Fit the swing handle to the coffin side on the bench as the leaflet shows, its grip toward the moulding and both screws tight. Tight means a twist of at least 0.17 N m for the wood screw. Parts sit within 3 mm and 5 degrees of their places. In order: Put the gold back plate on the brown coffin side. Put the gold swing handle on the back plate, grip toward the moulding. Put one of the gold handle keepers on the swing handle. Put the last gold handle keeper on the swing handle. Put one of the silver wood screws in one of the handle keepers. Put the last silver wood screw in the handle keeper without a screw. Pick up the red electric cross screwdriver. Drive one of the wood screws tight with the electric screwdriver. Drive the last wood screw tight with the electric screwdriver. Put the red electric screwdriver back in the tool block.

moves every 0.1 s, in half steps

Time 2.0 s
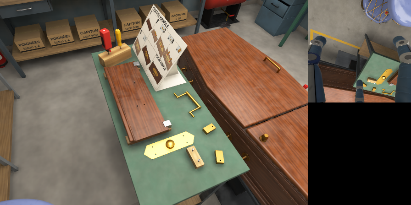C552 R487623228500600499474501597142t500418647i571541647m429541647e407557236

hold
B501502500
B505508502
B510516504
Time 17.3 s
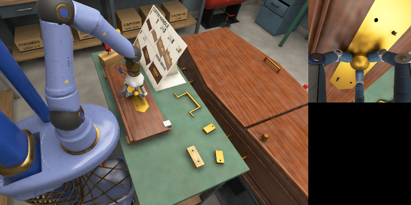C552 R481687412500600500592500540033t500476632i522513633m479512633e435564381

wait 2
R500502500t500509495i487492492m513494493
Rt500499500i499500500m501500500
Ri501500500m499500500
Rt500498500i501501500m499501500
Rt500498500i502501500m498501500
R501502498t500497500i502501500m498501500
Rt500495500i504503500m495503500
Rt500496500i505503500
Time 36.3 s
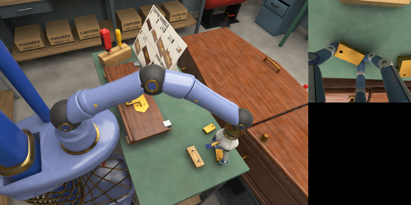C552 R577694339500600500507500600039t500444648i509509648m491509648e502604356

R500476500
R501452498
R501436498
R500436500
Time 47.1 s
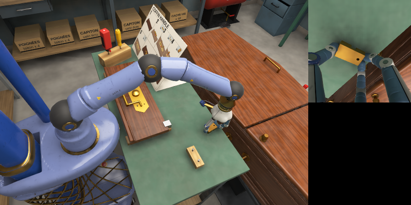C552 R578694371500600500585500553041t500445648i510511648m490511648e500608374

R500502500t500531495i494484493m506484493
Rt500531495i492480491m508480491
Ri491479490m509479490
hold
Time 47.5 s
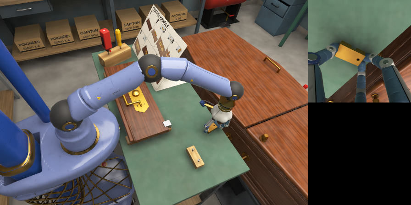C552 R578694371500600500585500553039t500445648i509511647m491511647e500608374

hold
R500476500
R501450498
R501434498
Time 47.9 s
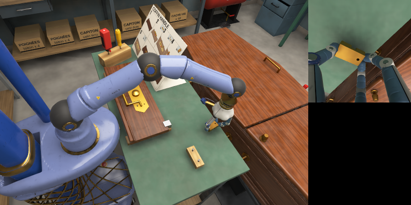C552 R578688371500600500585500553039t500445648i509511647m491511647e499607373

R498436499
R498458499
hold
R500498500
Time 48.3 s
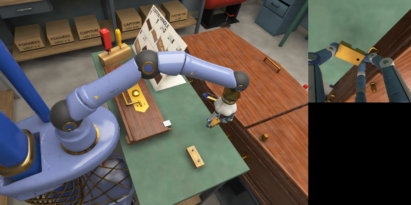C552 R577681371500600500585500553039t500445648i509511647m491511647e498603372

hold
R495498503
R472496510
R442492517500502500500e455448536
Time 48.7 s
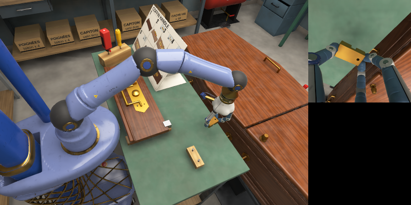C552 R574681372500600500585500553039t500445648i509511647m491511647e496601374

R414488527498504499500e434430544
R398488530497506501500e423424538
R393488533499506502500e420428527
R391488532499506502500
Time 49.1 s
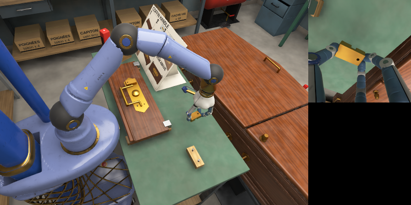C552 R553679378501600500587499549039t500445648i509511647m491511647e481586381

R391488532499508502500
R391486532499508502500
R391486532499508504500
R391488532499508504500
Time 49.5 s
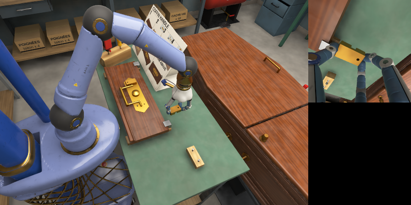C552 R531677385500600500590500544039t500445648i509511647m491511647e463573382

R390488534499506502500
R391488532499506502500
R389490532499506502500e424466474
R393492531499506504500
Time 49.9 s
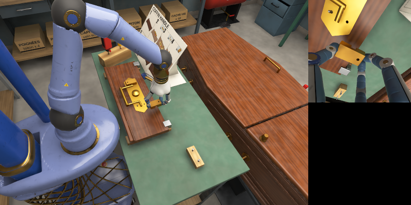C552 R508675392501600500591499540039t500445648i509510647m491511647e447564377

R404498530499506504500
R421506523
R451514516499502502500
R479518508
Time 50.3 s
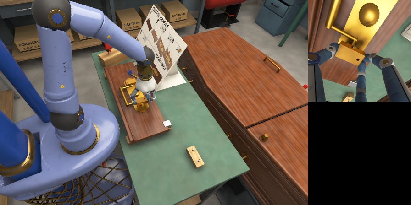C552 R494677396500600499592500538039t500445648i509510647m491510647e438561371

R495514503
hold
hold
R501498498
hold
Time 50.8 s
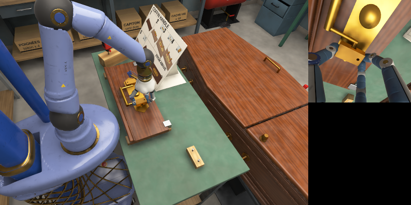C552 R494679396500600499592501538039t500445648i509510647m491510647e439561373

R500504500
R497508501
R497510501
R498510499
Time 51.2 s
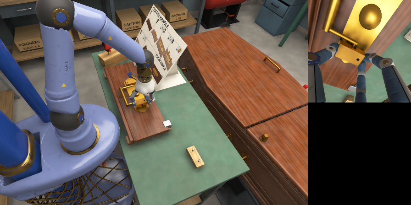C552 R494680396500600499592501538039t500445648i509510647m491510647e439562374

hold
hold
hold
R500506500
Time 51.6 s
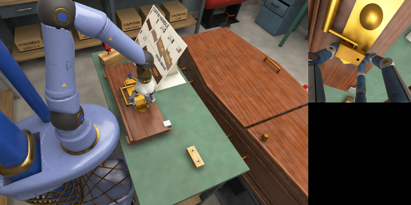C552 R494681396500600499592501538039t500445648i509510647m491510647e440562374

R500512500
R498510499
R498502499
hold
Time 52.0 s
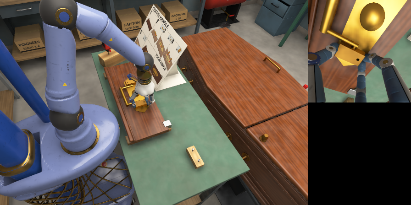C552 R493683396499600499592501538039t500445648i509510647m491510647e440563376

hold
Rt500492499i504503500m496503500
Rt500483498i507504500m493504500
Rt500478496i508504499m492504499
Rt500482496i509504500m491504500
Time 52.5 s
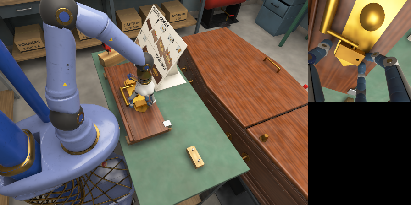C552 R493683396499600499592501538059t500427646i514514646m486514646e440563376

R500500500t500492499i502500500m498500500
Rt500498501i499497500m501496500
Rt500499502i497495500m503495500
Ri498495500m502495500
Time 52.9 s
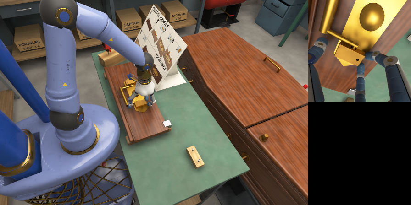C552 R493683396499600499592501538062t500422646i515512647m484512647e440563376

Ri499496500m502495500
Ri498494499m502493499
Ri498493499m503492499
Ri497492499m504491498
Ri496492498
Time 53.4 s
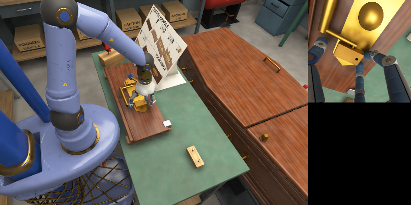C552 R494683396500600500592500538060t500421646i515509647m485509648e440563376

R498500499m504492496
R498498499i496494496m504493495
R498486499
R496472499
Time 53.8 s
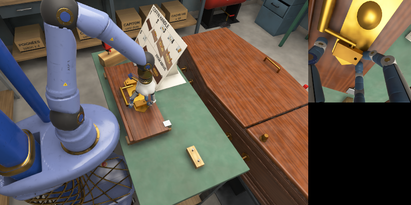C552 R494682397500600499592501538056t500421646i513506646m487506645e440563375

R496464499
R496466499i503506502m496506503
R498478499i506510504m495509505
Rt500501500i505509504m495508505
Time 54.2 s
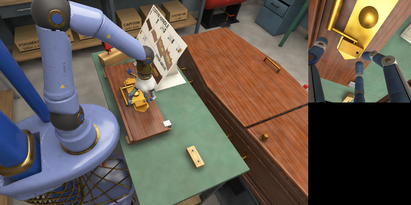C552 R494676396499600500592501538059t500421646i514509647m485509647e438561370

Ri502501501m499501501
Ri499496499m501497499
Rt500511501i516506500m484507500
Rt500514500i539521499m461521499
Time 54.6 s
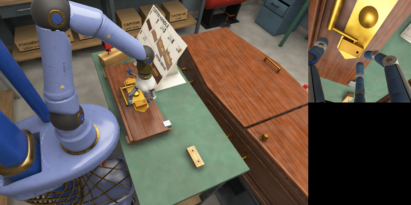C552 R494675396499600499592501538063t500424647i518511648m482511648e438561370

Rt500505500i541523499m459523499
Rt500494500i534519498m466519498
Rt500485500i524514498m479512498
Rt500489500i513507499m485509498
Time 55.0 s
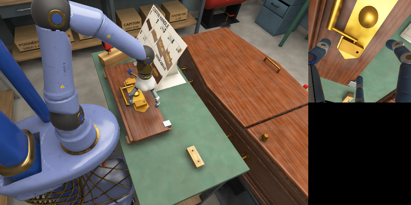C552 R494675396499600499592501538129t500425647i562536648m439535648e438561370

Ri509505499m490505499
Rm494503499
Rt500499500
hold
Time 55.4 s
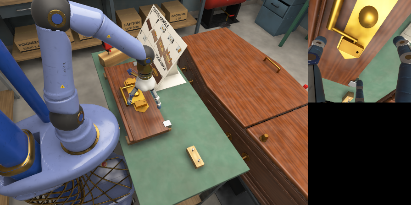C552 R494675396499600499592501538142t500419647i571541647m429541646e438561370

R503498497t500505500i497498500m503499500
R517500478500504500500t500511500i492496500m508496500
R535504457500508500500t500511500i490494500m511494500
R552506435500516500500t500509500i490494500m510494500
